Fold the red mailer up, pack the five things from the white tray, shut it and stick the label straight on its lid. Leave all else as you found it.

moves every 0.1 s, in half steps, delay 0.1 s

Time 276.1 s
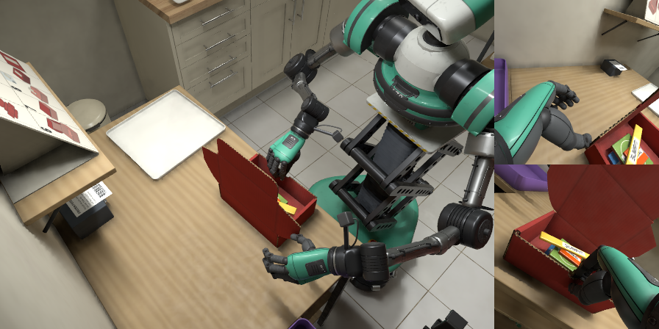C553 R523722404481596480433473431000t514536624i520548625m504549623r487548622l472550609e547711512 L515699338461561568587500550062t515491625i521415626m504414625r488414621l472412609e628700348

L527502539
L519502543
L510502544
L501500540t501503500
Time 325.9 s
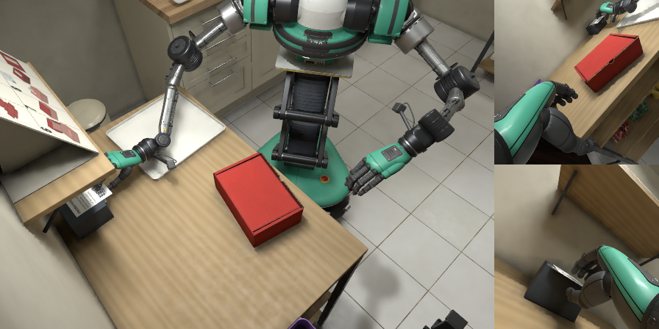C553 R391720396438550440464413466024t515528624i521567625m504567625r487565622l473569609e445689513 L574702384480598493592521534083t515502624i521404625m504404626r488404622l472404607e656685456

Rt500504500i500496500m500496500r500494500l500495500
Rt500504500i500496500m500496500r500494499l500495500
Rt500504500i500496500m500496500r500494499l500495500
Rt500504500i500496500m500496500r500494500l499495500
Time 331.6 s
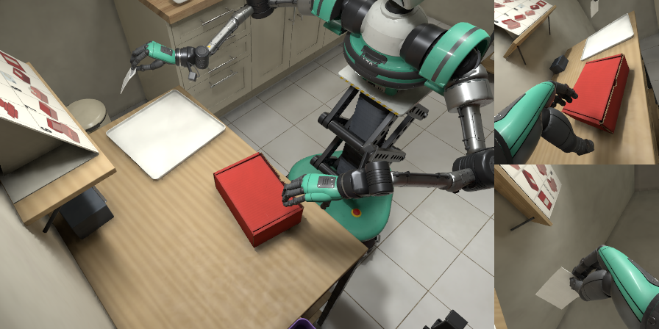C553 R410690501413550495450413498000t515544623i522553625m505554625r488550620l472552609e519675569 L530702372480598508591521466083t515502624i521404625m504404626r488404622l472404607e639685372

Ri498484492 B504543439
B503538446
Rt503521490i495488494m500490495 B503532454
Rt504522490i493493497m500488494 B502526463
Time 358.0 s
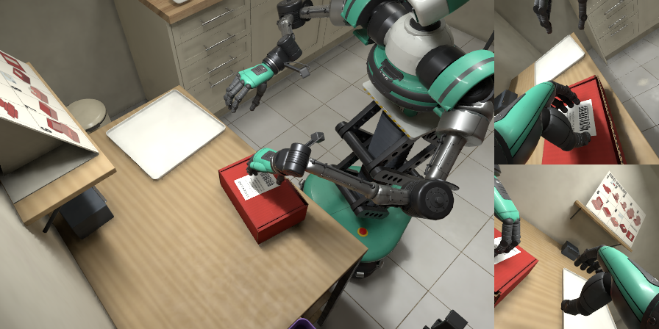C553 R496691445460587470431450448068t515506625i521588625m504588625r487588622l473589609e541681556 L513709399503600507568503427061t515491624i521417625m504413626r488420622l472414610e603687359

L558444430502482509500m500494500r500486500l500493498
L560456420502480509500l500495498
L561468414502480509500l500497499
L563474414502480509500l500498499
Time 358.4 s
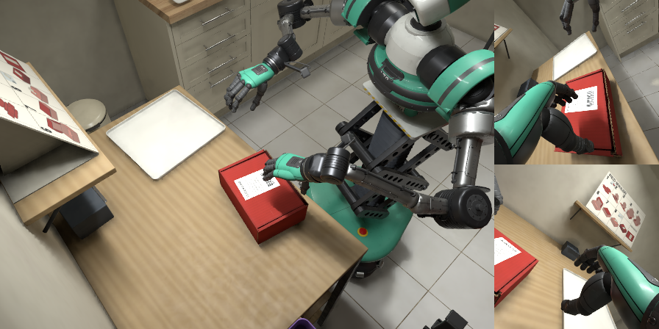C553 R496691445460587470431450448068t515506625i521588625m504588625r487588622l473589609e541681556 L525698383495600508578509438083t515503624i521404625m504404625r487404622l473405607e619684350

L563474414500480508500
L564474412500480508500
L558476417502482509500
L539484446501490504500
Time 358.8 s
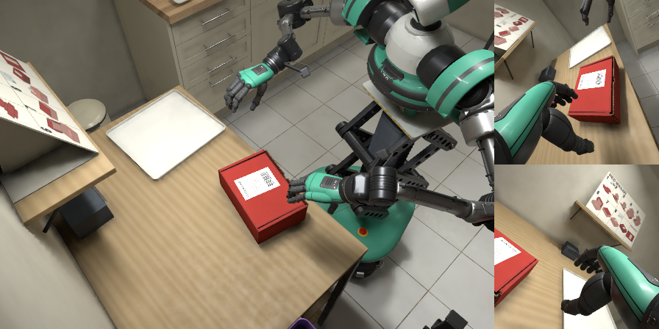C553 R496690445460587470431450448068t515506625i521588625m504588625r487588622l473589609e541681556 L539692361485599508586517452083t515503624i521404625m504404625r487403622l473405607e646673344

L516494479500496500500
hold
L498500500
L500500500500500500500
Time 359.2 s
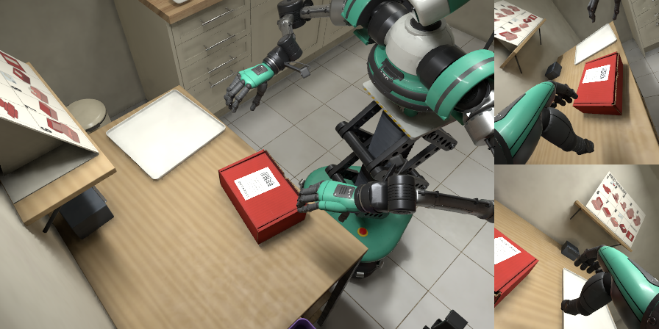C553 R496691445460587470431450448068t515506625i521588625m504588625r487588622l473589609e541681556 L541691358485598508587517454083t515503624i521404625m504404625r487403622l473405607e649671344

hold
hold
hold
hold
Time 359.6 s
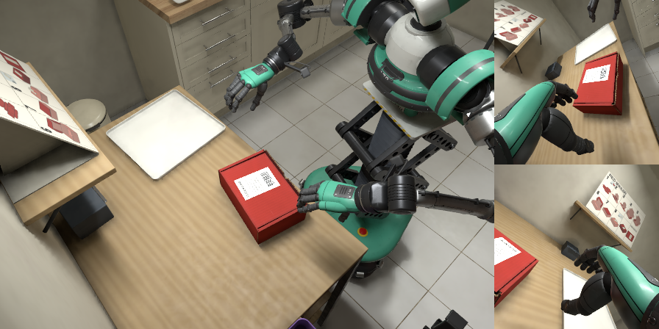C553 R496690445460587470431450448068t515506625i521588625m504588625r487588622l473589609e541681556 L542691358485598508587517454083t515503624i521404625m504404625r487403622l473405607e649671344

hold
hold
hold
hold
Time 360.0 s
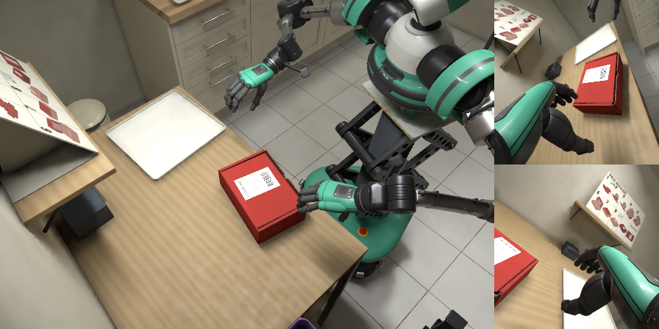C553 R496691445460587470431450448068t515506625i521588625m504588625r487588622l473589609e541681556 L541692358485598508587517454083t515503624i521404625m504404625r487403622l473405607e649671344

hold
hold
hold
hold
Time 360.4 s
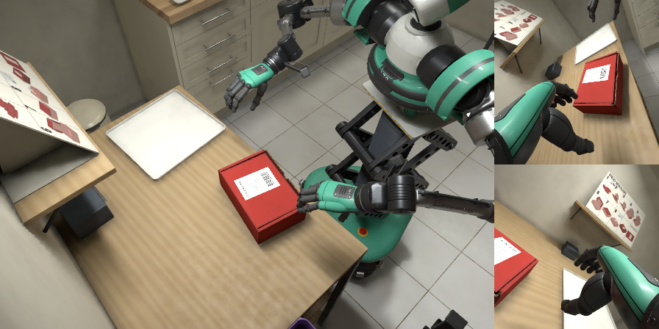C553 R496691445460587470431450448068t515506625i521588625m504588625r487588622l473589609e541681556 L541691358485598508587517454083t515503624i521404625m504404625r487403622l473405607e649671344

done
